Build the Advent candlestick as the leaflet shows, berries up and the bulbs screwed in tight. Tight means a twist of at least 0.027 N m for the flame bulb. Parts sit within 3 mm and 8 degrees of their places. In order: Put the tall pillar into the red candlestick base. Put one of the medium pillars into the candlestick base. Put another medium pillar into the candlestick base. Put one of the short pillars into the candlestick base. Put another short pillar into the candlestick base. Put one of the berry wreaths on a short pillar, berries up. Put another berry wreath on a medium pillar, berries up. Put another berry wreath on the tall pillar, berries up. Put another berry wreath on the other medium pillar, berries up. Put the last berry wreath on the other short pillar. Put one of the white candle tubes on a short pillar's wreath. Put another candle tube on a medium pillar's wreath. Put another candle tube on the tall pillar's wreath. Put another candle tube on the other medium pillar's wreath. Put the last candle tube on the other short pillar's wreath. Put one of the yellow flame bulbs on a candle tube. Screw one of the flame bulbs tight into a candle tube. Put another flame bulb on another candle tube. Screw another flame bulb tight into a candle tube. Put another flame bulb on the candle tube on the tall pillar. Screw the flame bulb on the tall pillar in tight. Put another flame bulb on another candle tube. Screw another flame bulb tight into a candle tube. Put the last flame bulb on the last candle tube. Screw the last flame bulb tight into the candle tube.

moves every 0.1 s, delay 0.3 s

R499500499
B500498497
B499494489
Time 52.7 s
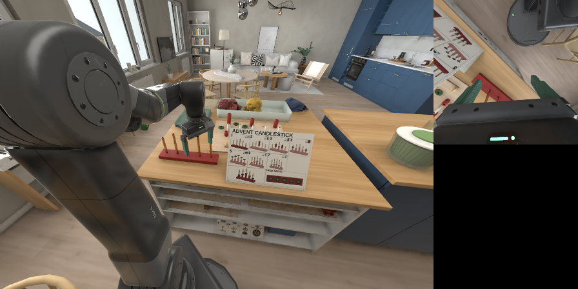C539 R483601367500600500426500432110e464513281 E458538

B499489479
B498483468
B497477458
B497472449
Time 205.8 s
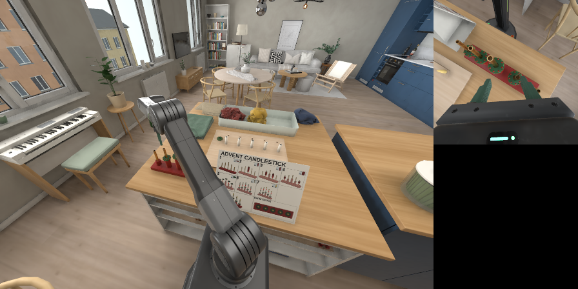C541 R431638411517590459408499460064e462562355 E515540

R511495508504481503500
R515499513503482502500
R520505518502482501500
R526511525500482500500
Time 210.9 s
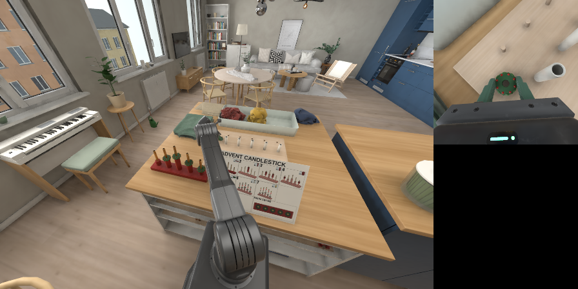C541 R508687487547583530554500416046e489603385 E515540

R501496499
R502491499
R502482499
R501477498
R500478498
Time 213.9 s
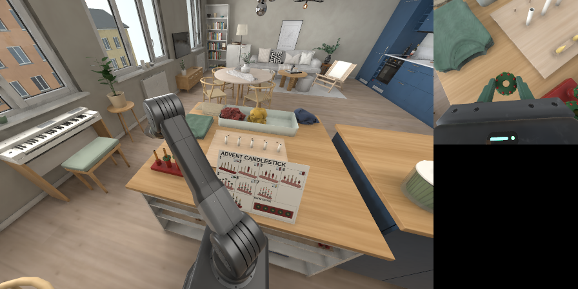C541 R442651439539583541572500431046e462556349 E515540

R459484469500495501500
R459489469500495501500
R463497471500496500500
R468506475500497500500
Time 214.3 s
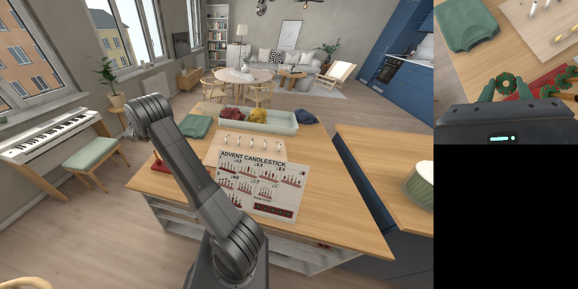C541 R424644425536583543577500436046e455552339 E515540

R477511482500497500500
R486514488
R494514494
R499511497
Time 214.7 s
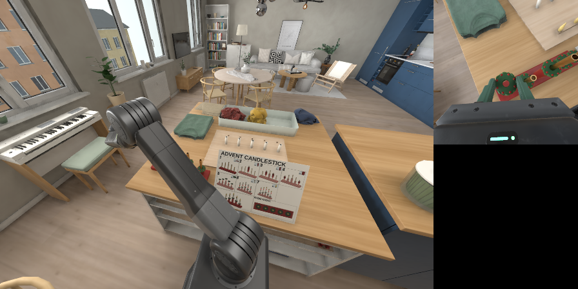C541 R409644414533583545581500441046e449552331 E515540

R501505499
hold
hold
hold
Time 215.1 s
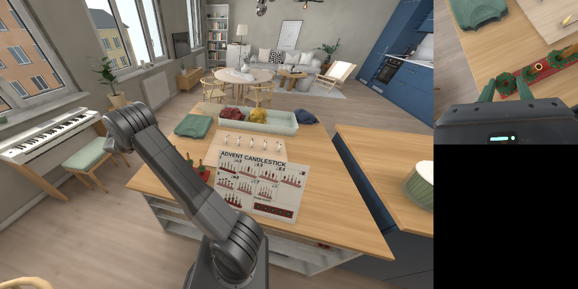C541 R406649411533583545581500442046e446555330 E515540

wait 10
R500498499
R500501499
R501505499
R501505500
hold
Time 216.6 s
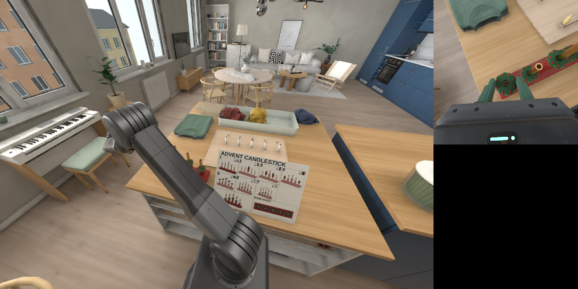C541 R406649411533583545581500442046e446555330 E515540

hold
hold
R501504499
R501512499
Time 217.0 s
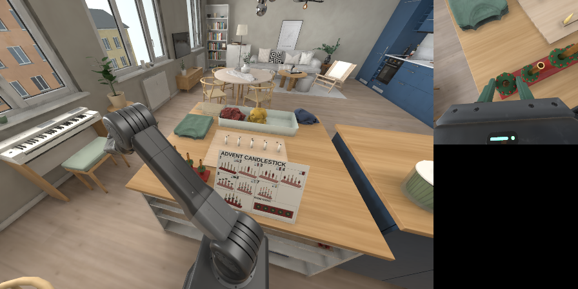C541 R406651411533583545581500442046e445556331 E515540

R501522500
R501530499
R502533498
R501530498
R501521499
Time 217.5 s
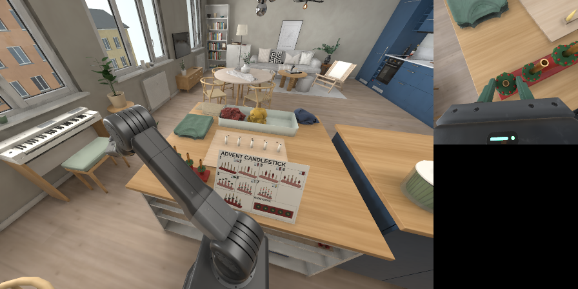C541 R406656412533583545581500442046e444559332 E515540

R502513499500500500518
R502506499
hold
R501499499
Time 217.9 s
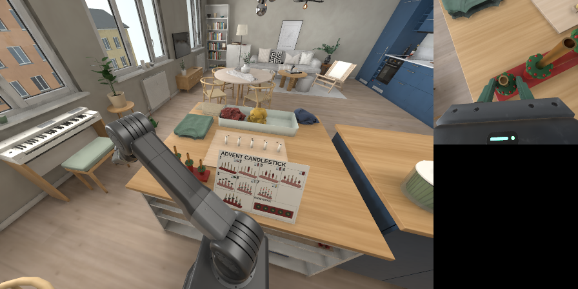C541 R406669411533583545581500442046e440565334 E515540

hold
hold
hold
R501492499
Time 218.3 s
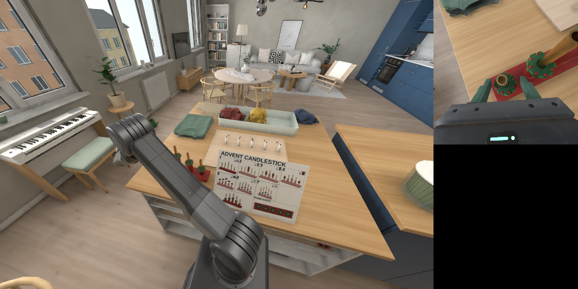C541 R406671411533583545581500442064e440566335 E515540

R501483500
R500470500
R501459500
R504449501
R509446503500500500476
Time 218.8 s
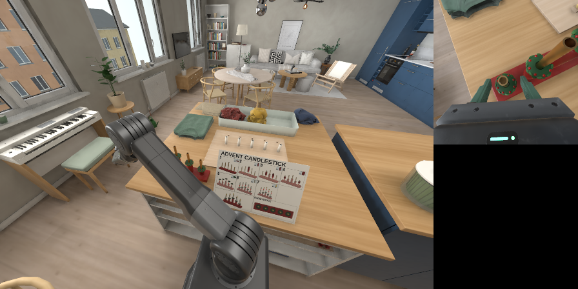C541 R406667411533583545581500442064e441564334 E515540

R520450506
R530458509500501500500
R542474513500502500500
R548490515500502500500
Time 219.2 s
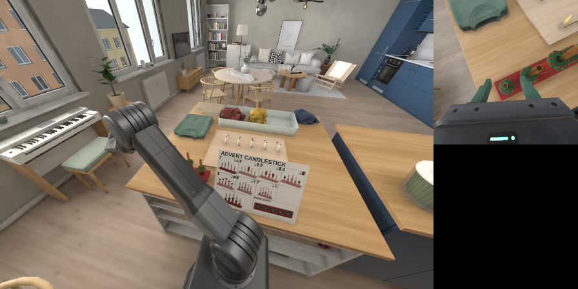C541 R408647412532583545581500442064e447554331 E515540

R553501517500502500500
R554506517500502500500
R554508516
R553507516500502500500
